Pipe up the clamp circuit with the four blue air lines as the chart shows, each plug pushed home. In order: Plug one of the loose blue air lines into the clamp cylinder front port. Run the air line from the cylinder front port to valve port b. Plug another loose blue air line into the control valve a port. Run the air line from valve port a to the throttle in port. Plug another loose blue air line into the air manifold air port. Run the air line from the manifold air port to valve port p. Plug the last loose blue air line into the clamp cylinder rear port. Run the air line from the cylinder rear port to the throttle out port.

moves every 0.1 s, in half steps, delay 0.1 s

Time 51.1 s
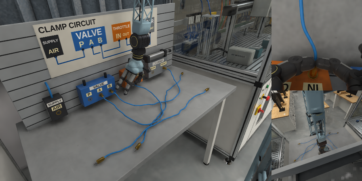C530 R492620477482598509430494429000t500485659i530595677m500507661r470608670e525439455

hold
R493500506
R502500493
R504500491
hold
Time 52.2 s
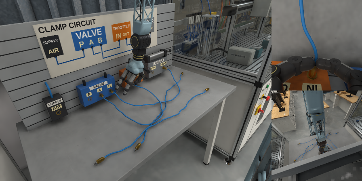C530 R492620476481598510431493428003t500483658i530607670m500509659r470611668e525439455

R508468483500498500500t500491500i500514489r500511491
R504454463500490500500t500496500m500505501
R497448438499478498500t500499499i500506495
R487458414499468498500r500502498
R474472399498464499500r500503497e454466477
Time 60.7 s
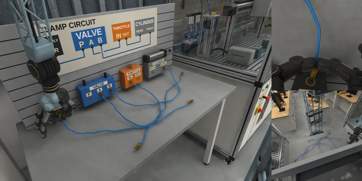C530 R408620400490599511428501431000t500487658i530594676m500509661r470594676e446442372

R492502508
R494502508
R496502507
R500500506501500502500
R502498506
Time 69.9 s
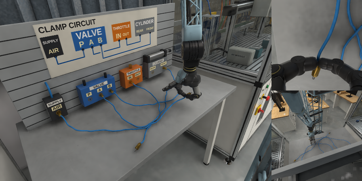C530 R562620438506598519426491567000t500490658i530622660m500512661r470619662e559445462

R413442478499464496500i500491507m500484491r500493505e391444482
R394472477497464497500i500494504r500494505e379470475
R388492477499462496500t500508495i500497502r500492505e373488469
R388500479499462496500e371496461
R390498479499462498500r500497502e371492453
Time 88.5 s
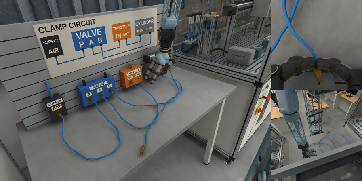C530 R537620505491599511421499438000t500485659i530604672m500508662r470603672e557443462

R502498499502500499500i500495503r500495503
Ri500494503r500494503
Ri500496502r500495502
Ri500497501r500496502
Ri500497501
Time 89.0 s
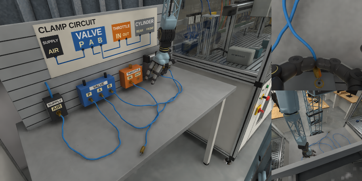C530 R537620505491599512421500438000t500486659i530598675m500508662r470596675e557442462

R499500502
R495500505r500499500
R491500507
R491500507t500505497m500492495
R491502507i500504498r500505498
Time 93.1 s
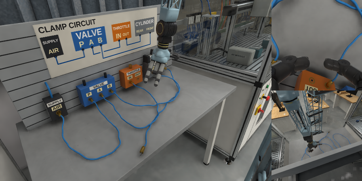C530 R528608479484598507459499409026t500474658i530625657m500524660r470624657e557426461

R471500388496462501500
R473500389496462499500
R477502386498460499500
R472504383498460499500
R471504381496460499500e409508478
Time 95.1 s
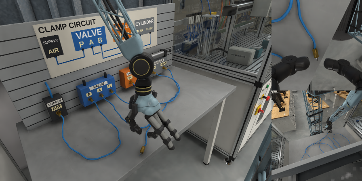C530 R503620369498598480583490445026t500474658i530625657m500524660r470624657e462446406

hold
hold
R499520504500486500500t500503500m500499500e487518477
R498542507500472500500t500505500m500495500e473540447
R498556507500470500500t500503499m500497499r500499501e465556427
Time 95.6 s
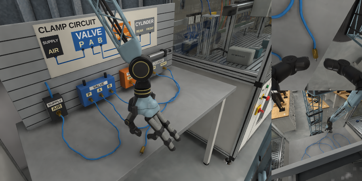C530 R503622369500598480587490451025t500475658i530625657m500523660r470624657e459448401

R497556503500476500500t500501500m500499500r500501500e472554435
R501548502500486500500t500499500m500500501e487548462
R502538499t500502499i500499501m500495498r500497502e497538482
R502526501t500501500i500500499m500499500r500499501e500524494
R502516501t500502499i500499500m500497499e501516498
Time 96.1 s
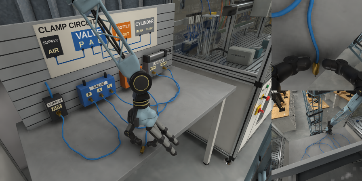C530 R503634370503598479593490464019t500477658i530624657m500520660r470624657e454460390

Rt500504498i500497503m500494498r500496504e499504498
Rt500500501i500503497m500501501r500501500
hold
hold
R499502498t500501502m500497501
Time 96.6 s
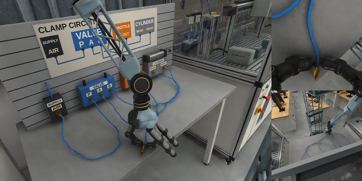C530 R503636370502598480593490464015t500480657i530623658m500518660r470624658e454462389

R499502496t500503501m500495500
R498502494t500503501m500495500
R500502494t500503501m500495500
R498502494t500503501m500495500
R498500494m500495500
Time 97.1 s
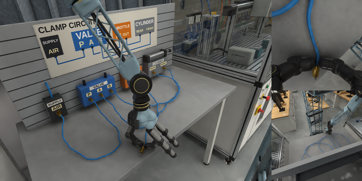C530 R503636369502598480593490464005t500484657i530624657m500513660r470624658e454462389

Rt500500501m500495500
Rt500497501m500494500
R502492499m500494499
R502480501500502500500m500494499
R505458505500510500500t500503499i500499501m500496497r500500499e503464518
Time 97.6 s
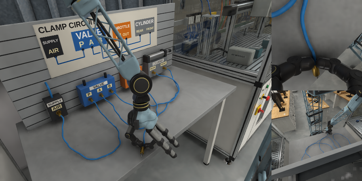C530 R503634369502598480593490464001t500483658i530624657m500507661r470624658e453462388

R510440508500522500500t500507497i500494505m500493495r500497503e510448535
R518426520500532500500i500493506r500492506e520432557
R526422532500536500500i500492506r500492506e532432570
R538428546500538500500t500506498i500492506m500492495r500492506e548436590
R546440554499540498500t500506497i500492506m500491494r500492505e558448598
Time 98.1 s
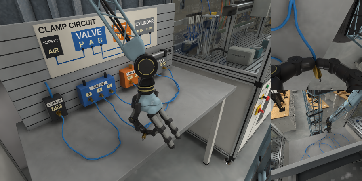C530 R506620372498598480584491446000t500485658i530618662m500507661r470616664e456449397

R554458562499540498500t500507497i500492505m500490494r500492505
R559474569500538500500i500492505m500489493r500494504e585474611
R562488574500538500500i500492505m500490494r500494503
R564494580500540500500t500504498i500497502m500493496r500497501
R560500583500540500500i500502499m500494496r500503498
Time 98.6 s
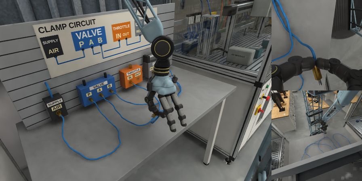C530 R521610390492598483558490419000t500485658i530605671m500507661r470604672e475440423

R555504585502540499500i500506497m500493496r500507496e615488593
R544502585502538499500t500505497i500505497m500492495
R534498586502538499500t500506497i500502499m500491495r500502499
R523498589502538499500m500491494r500499500
R516500589501540498500t500507496i500498501m500490494r500498501
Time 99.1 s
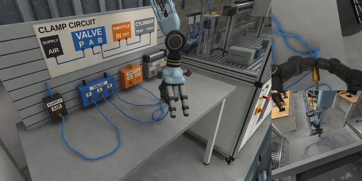C530 R533610412487598487526491404000t500485659i530610669m500507661r470610668e503436445

R507504592500540500500m500489493r500497502e608470547
R496504597500538500500t500508496i500497501m500488493r500497502e609472540
R483500596502538499500i500496502r500496503e598474531
R474496592502538499500t500508495i500495503m500487492r500495503e579476522
R466498588502540499500t500509495i500495503m500486492r500495502e560486514
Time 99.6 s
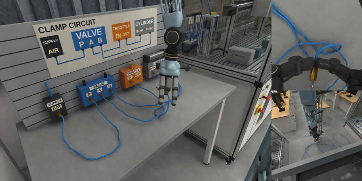C530 R533611434484598492495491400000t500485659i530606670m500507661r470606671e530429456

R464500587500540500500i500495503m500485491r500496502e553494512
R462504587500538500500i500495502r500496502e542500509
R462508587502538501500t500510494i500496502m500484490r500496502e531508508
R458518582502538501500i500496502r500496502
R456524581502540499500r500497502
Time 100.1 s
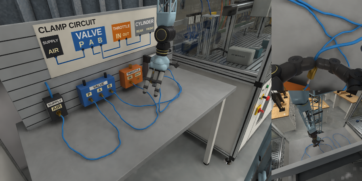C530 R523612459483599499458492409000t500485659i530598675m500507661r470598675e543428459

R455532579502540499500i500497501r500497501
R456534574502538499500
R468530557502534499500i500499500m500485490r500499500
R476522540502528499500
R487512520502516501500m500484490
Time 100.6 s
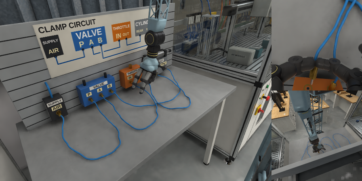C530 R513619476485599505431493428000t500485659i530595676m500507661r470595676e542437460

hold
hold
R502500499502500499500t500508496i500499501m500488493r500499501
R500500500t500506497m500492495
hold
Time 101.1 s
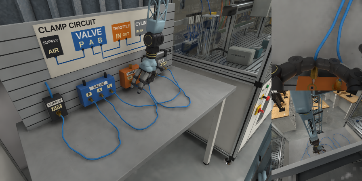C530 R512620478485599507428493431000t500485659i530595676m500507661r470595676e540439459

hold
hold
R492502517m500491495
R486504531
R487504527
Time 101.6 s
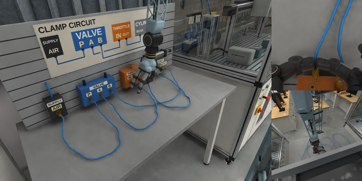C530 R511621480485599507428494431000t500485659i530594677m500507661r470594677e540439459

hold
hold
hold
R498500507
R493500512
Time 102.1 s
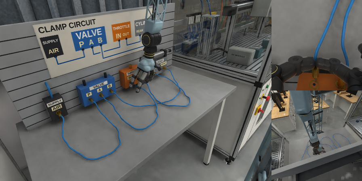C530 R510621483485599507428494431000t500485659i530594677m500507661r470594677e541441459

R491500513
R492500508
R494502508
R494502508
R494502508
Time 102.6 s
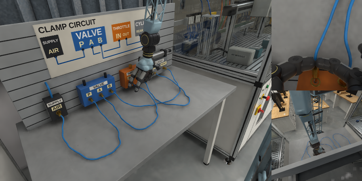C530 R508621485485599507428494431000t500485659i530594677m500507661r470594677e541442460

R494500508
R493496506
R493490504501498502500t500507496i500501500m500489493r500501499
R492486502503498503500t500508495m500488492
R493486504503498503500t500509494m500486491
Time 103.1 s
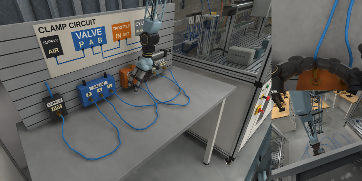C530 R507621486484599507428493431000t500485659i530595677m500507661r470594677e542442460

R490486503t500510494m500485490
R489486505502498501500m500484489
R483490513503496503500
R481496520504494505500
R478496527
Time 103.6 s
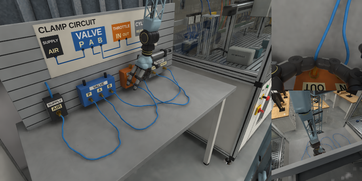C530 R506619486483598508429493430000t500485659i530595677m500507661r470595676e542439460

R478494527
R478494525
R479496522
R489496511
R498498501
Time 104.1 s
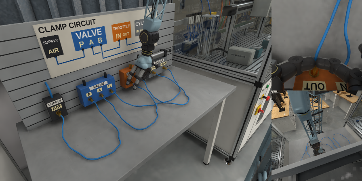C530 R505619487482598508431493428000t500485659i530595677m500507661r470595676e544441460

R499500498
hold
Rm500484490
hold
Ri500500499
R498498499t500502499i500508496m500495497r500507497
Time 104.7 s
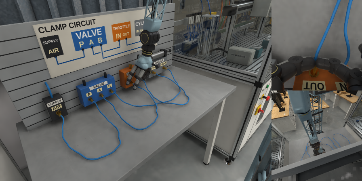C530 R505619487481598509431493428000t500485659i530595677m500507661r470595676e543440460

R499498496t500488504i500520488m500516505r500517491
Rt500475507i500522486m500532508r500522487
R503498497t500478507i500520486m500535508
R505490495t500482504m500522504r500515489
R509474489t500491501i500508494m500508501
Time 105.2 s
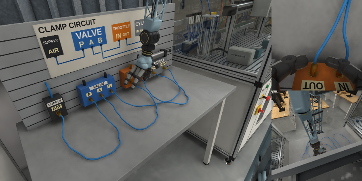C530 R505618487481598509431493428042t500467665i530617663m500533669r470615665e543440460

R516452477m500501500
R528432465
R541424453
R552424442
R560434432t500499500
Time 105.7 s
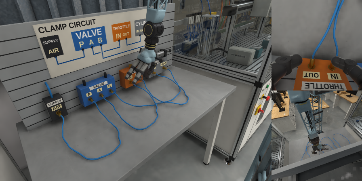C530 R511605480481598510431493428059t500458667i530625657m500541669r470624657e543425459

R563442429e515434487
R552456440e516450489
R536466459e512464492
R517482479e507480496
Re504494499
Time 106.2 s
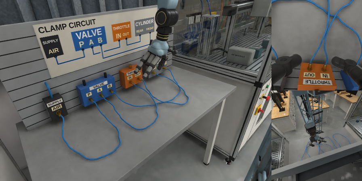C530 R523592466481598510431493428060t500457667i530625657m500541669r470624657e545409456

R501502498
hold
hold
hold
hold
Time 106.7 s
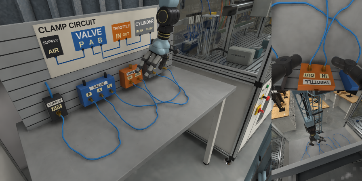C530 R525591464481598509431493428060t500457667i530625657m500541669r470624657e545408455

hold
hold
hold
hold
hold
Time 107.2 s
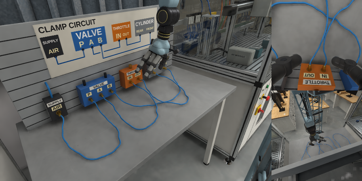C530 R525591464481598509431493428060t500457667i530625657m500541669r470624657e545408455

done
